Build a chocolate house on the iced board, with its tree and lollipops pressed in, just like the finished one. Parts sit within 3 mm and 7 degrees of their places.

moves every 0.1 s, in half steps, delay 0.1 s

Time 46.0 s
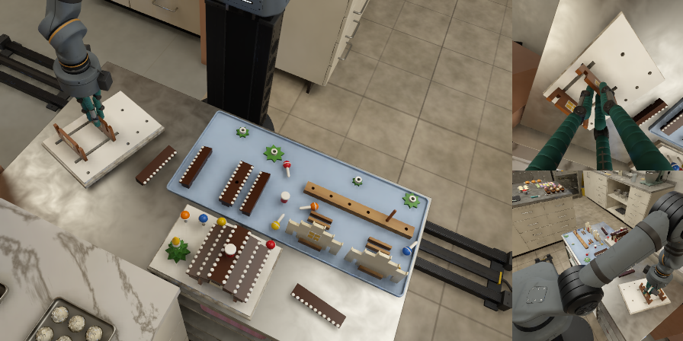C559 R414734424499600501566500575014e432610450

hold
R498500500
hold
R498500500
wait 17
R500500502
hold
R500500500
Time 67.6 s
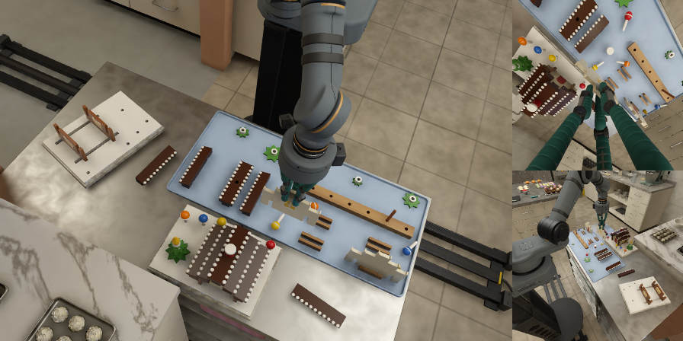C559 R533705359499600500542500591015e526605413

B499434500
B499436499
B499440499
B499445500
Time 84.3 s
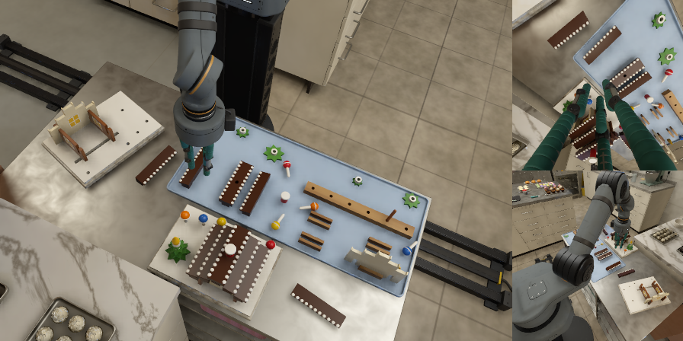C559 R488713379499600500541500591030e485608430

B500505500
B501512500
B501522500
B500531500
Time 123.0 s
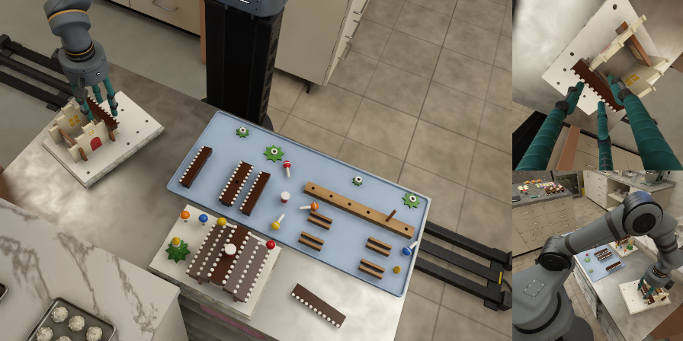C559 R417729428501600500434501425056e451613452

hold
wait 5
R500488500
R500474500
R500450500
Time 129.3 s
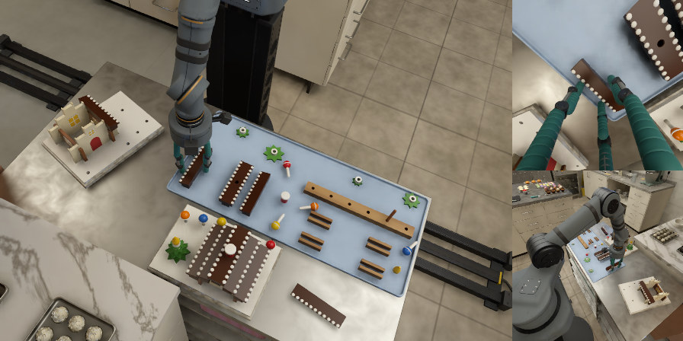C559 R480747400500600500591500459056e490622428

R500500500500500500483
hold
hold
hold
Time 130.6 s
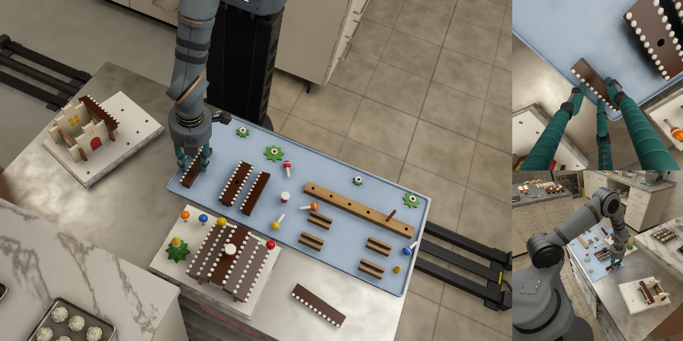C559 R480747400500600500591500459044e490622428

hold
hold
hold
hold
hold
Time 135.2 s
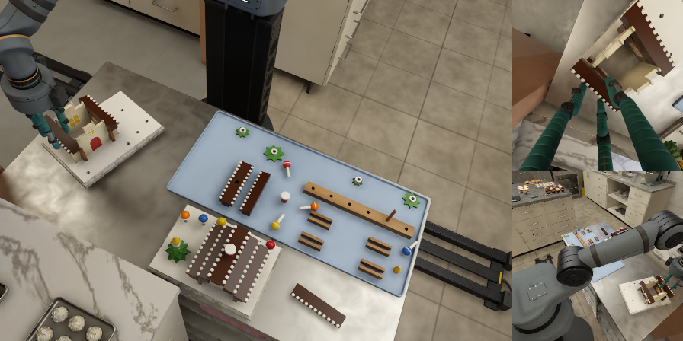C559 R395726403499600500567501575044e433625441

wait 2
R502502502
R505506505
R505508505
R502508502
hold
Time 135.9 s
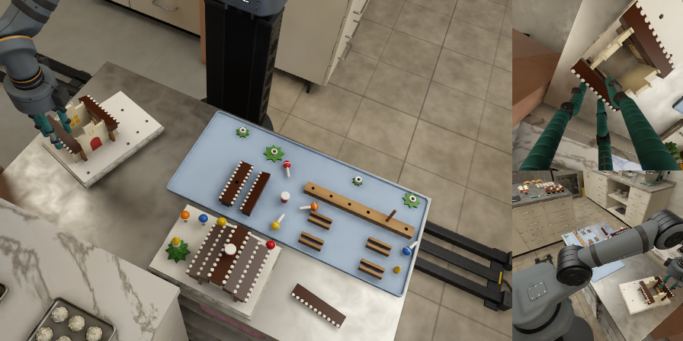C559 R396727404499600500567501575044e433625441

R500502500
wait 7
R502500500
R502502500
R502504500
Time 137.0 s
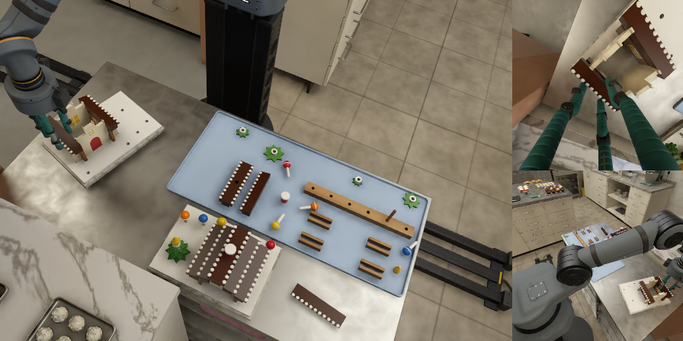C559 R396728404499600500567501575044e433625441

R500504502
R500506502
R500506500
hold
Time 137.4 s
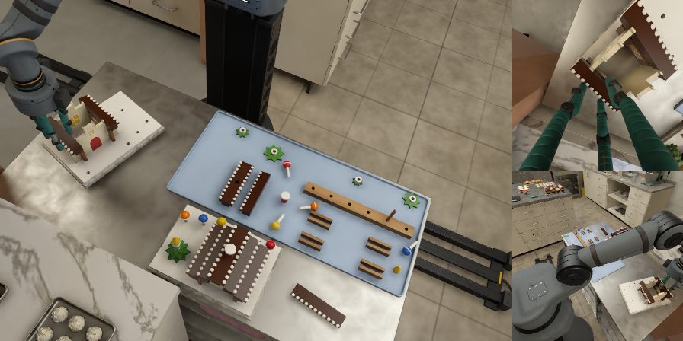C559 R396729404499600500567501575044e433625441

hold
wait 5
R500500500500500500514
R500500500500500500512
hold
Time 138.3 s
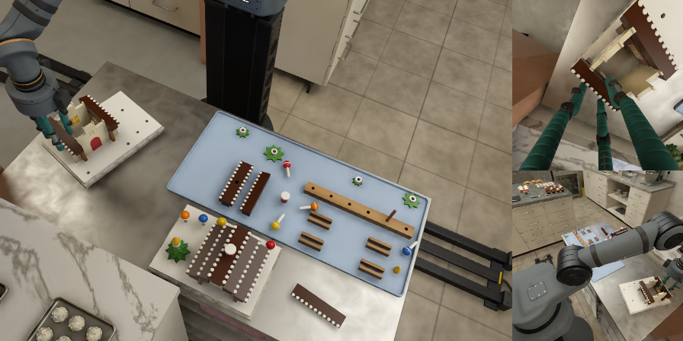C559 R396729404499600500567501575046e433626441

R500498500
hold
hold
hold
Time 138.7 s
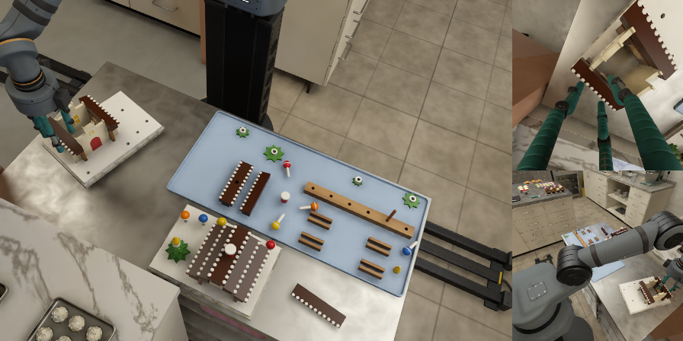C559 R396729404499600500567501575056e433625441

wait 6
R500490500
R500474500
R502448500
R506430499
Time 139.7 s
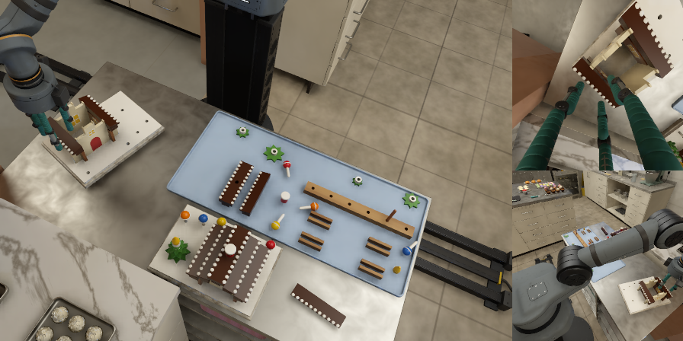C559 R396725404499600500567501575056e433624441

R523432496500506500500
R544450494500514500500
R571476489502522500500
R590494484502526498500
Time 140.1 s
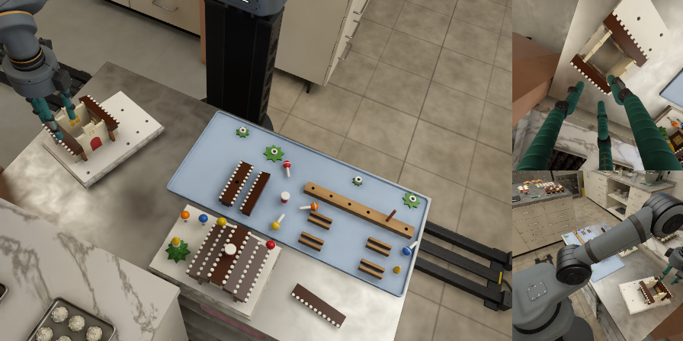C559 R405712402498600499573502568056e442612442

R601502482502528498500
R601504484500530500500
R601502484500530500500
R601502482500528498500
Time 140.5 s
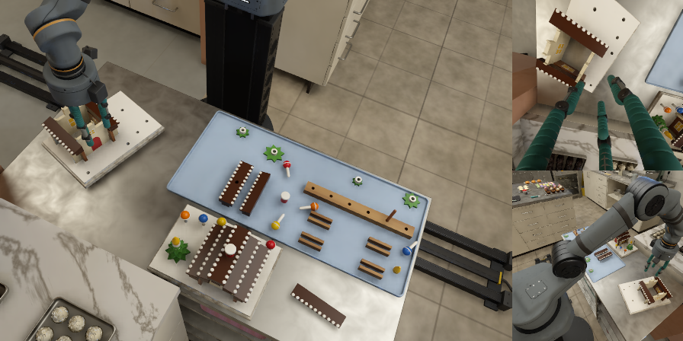C559 R427712399498600499587502550056e457607439

R599502479502528498500
R599502479502530498500
R601502480500530500500
R601504482500528500500
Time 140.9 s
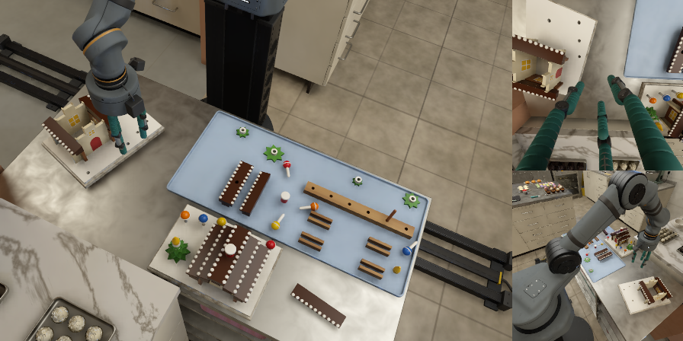C559 R446713395499600500595501533056e468605437

R601510484500528500500
R597516483500528498500
R595520483500528498500e563514487
R593524482500528500500
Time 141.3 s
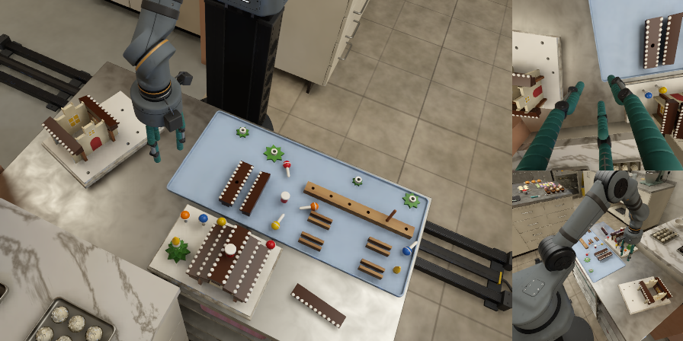C559 R470716390499600501600501509056e486606434

R597526483498528500500
R596528485498528500500
R596526487500528500500
R596522485500528500500
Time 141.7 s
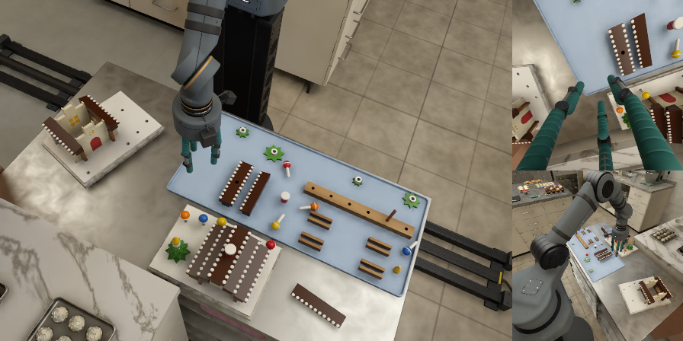C559 R488721387499600501600501490056e496609432

R597524483498528498500
R595526483498528498500
R591528482500528500500
R584532485500524500500
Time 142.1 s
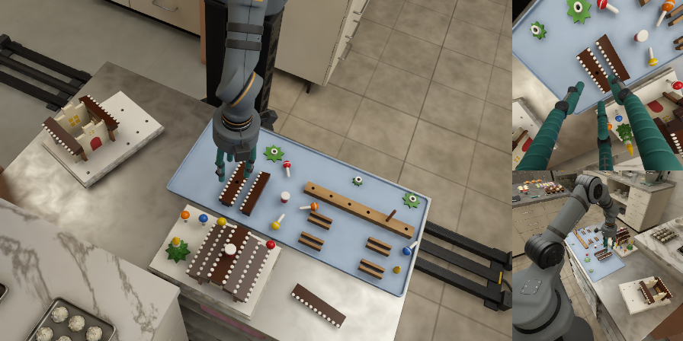C559 R511727383499600501594501467056e512616428

R561546489498516500500
R536554494498510500500
R513548498
R502532498
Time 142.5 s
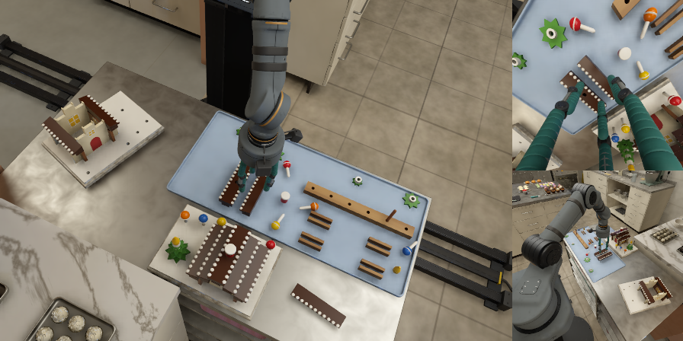C559 R520737382499600501591501458056e518623426

R498516500
hold
hold
hold
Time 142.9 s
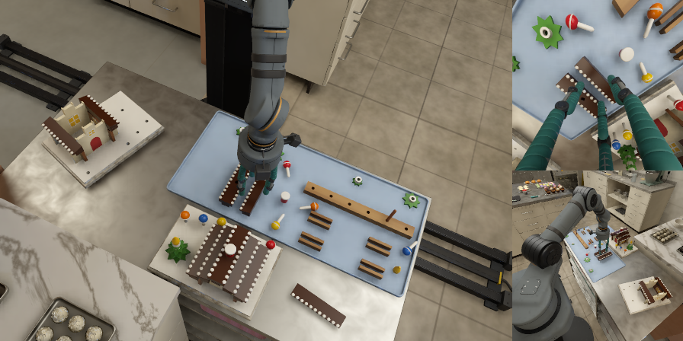C559 R520740382499600501591501458056e518626425

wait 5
R500508498
R500516498
R502524500
R502526500498500498500
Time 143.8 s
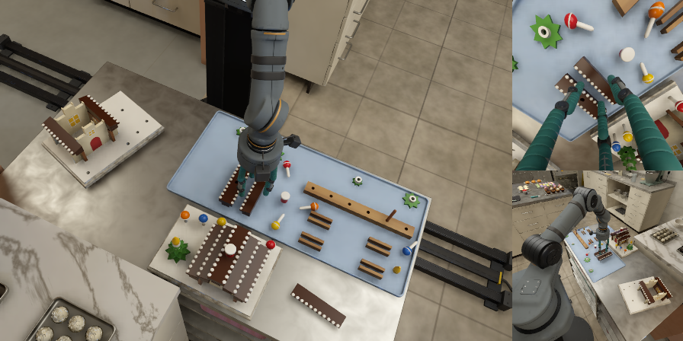C559 R520742382499600501591501459056e518628424

R502524500
R500518502
R502510500
R502504500
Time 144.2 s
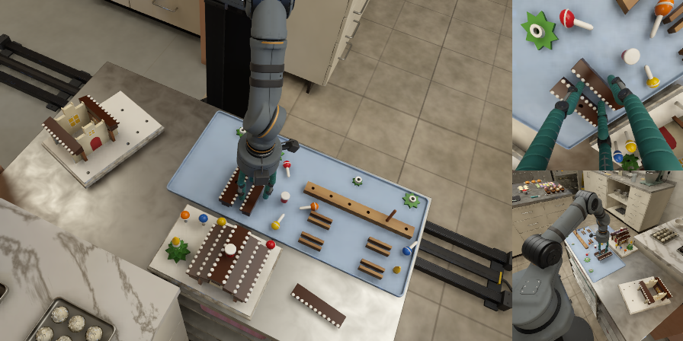C559 R520746382500600500591500459056e518630423

hold
hold
R498500500500500500483
hold
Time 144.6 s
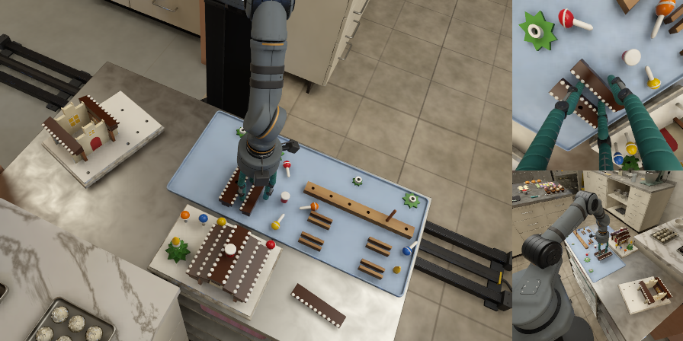C559 R521747382500600500591500459056e518630423

R500500500
hold
hold
hold
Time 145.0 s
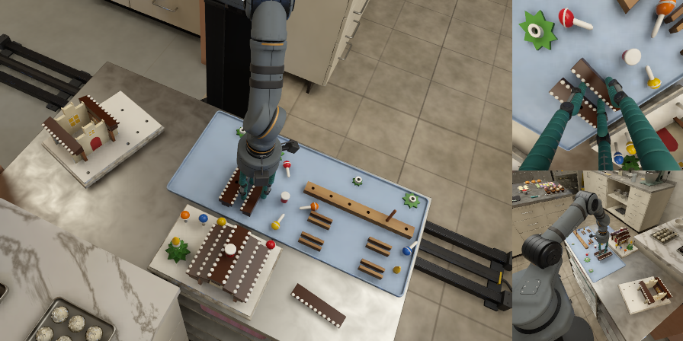C559 R520747382500600500591500458044e518630423

R500500500500500500494
hold
hold
hold
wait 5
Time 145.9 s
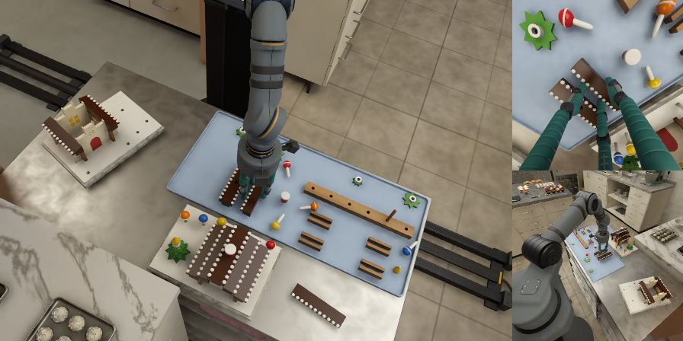C559 R520747382500600500591500458044e518630423

hold
hold
hold
hold
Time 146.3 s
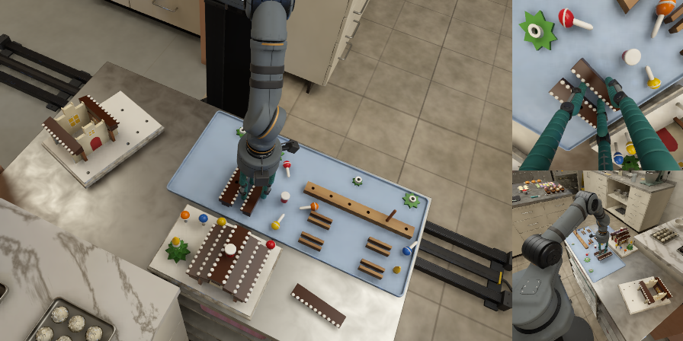C559 R520747382500600500591500458044e518630423

hold
hold
hold
hold
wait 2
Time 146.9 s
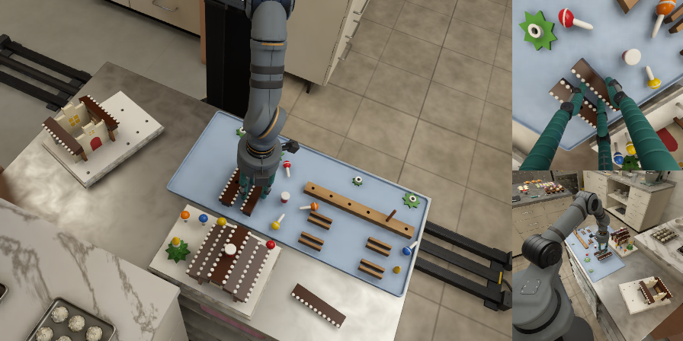C559 R520747382500600500591500458044e518630423

hold
hold
hold
hold
hold
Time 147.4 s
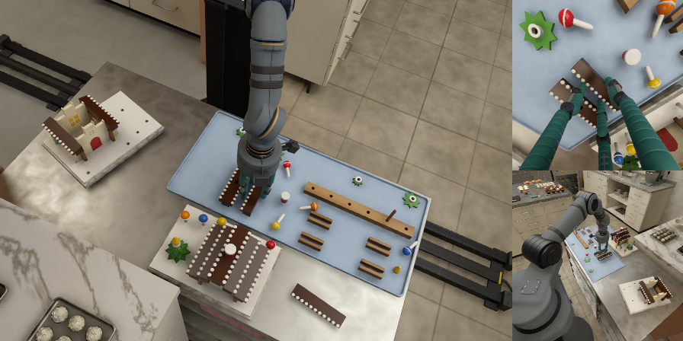C559 R520747382500600500591500458044e518630423

hold
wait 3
R500490500
R500476500
R498456502500502500500
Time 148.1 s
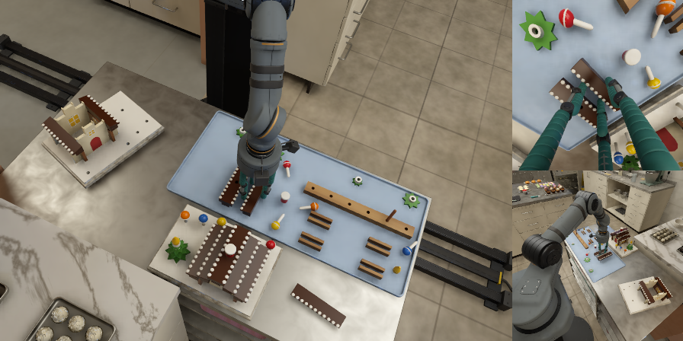C559 R520746382500600500591500458044e518630423

R495440503500504500500e500462520
R484442507502512500500
R473454513502522500500
R459466515502530500500
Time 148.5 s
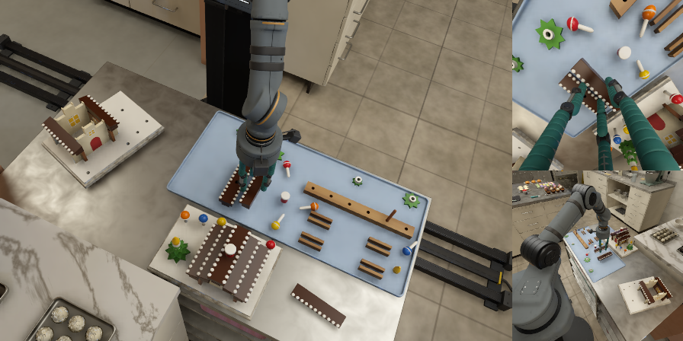C559 R518734383500600500588500453044e517620428

R454474518502534500500
R452476520502536500500
R454476520500536500500
R454476518500534500500
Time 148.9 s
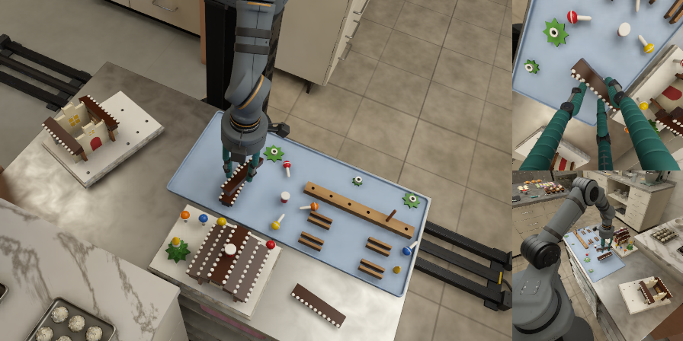C559 R509729386501600500575500434044e512616431

R454476516502534500500
R452476518502536500500
R452474520502536500500
R454474520502534500500
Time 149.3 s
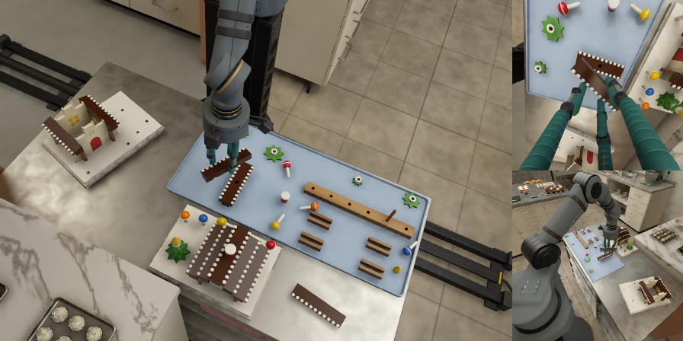C559 R498723391501600500552500415044e505609435

R456474518502534500500
R454476516500534502500
R452476518500534502500
R454476518502536500500
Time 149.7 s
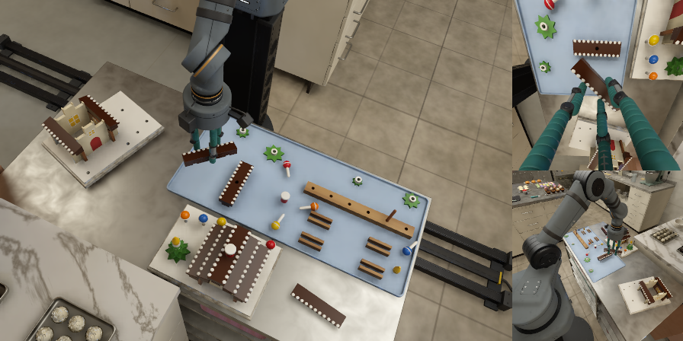C559 R488717395501600500529500404044e500605439

R452476520502536500500
R443480520500534500500
R436484525500532500500
R426490529502532500500
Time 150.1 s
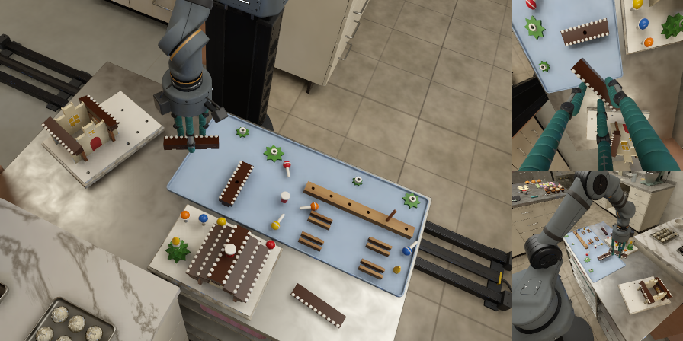C559 R478713399501600500506500400044e495603442

R415496531502530500500
R410500535500530500500
R410498537500530500500
R410496537500530500500
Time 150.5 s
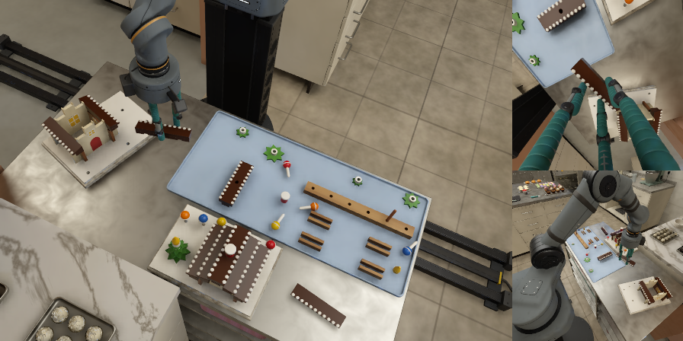C559 R458712406501600500479501402044e481601446

R408496536500528500500
R410500537502528500500
R410502537502530502500
R410502535500530502500e448516515
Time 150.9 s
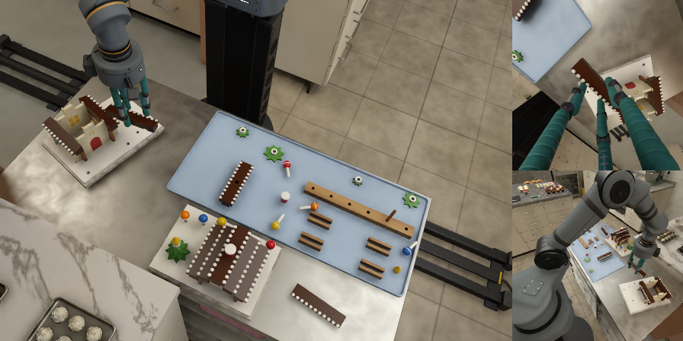C559 R439711414502600501458502409044e468603449

R413502533500530502500
R417506532500530502500
R423512531500526502500
R443526522500518500500
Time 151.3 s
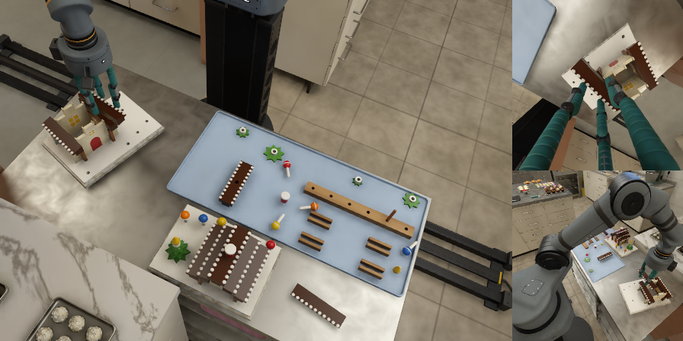C559 R422712421501600501441501419044e460605451

R467538512500512500500
R487538506
R496528501
hold
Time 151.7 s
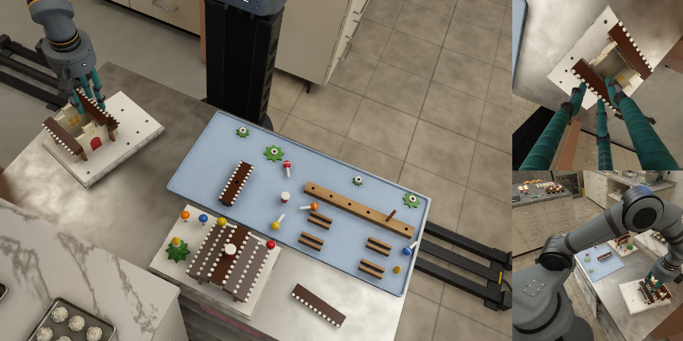C559 R414719424502600501433502426044e452611452

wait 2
R500500500
hold
R500500500
hold
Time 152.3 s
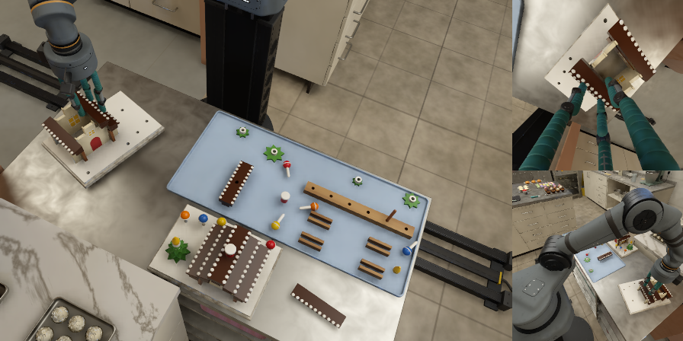C559 R414721424501600500433501425044e451612451

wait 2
R498502498
R497504495
R495506495
R497506495
hold
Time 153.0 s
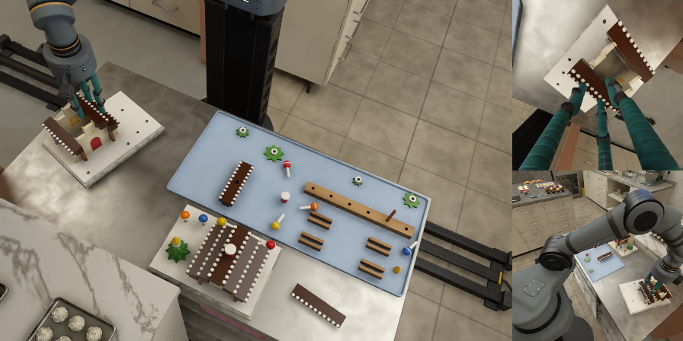C559 R413722424502600501434502425044e450613451

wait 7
R500500500
R500502500
R500504500
R500506500
